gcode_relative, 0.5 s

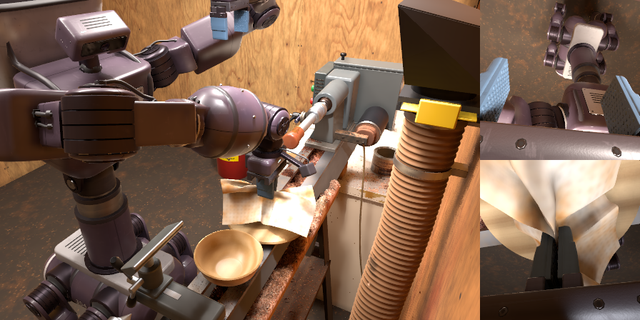R 598 29 126, 1 -1 -100, 0 -100 1, 3. L 401 221 429, 0 0 -100, 0 -100 0, 94. Camera 878 -586 605, -43 75 -51, 87 48 -2

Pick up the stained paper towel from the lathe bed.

T1 G91 G1 X0.0 Y3.7 Z122.4 A0.0 B0.0 C0.0 S5.5
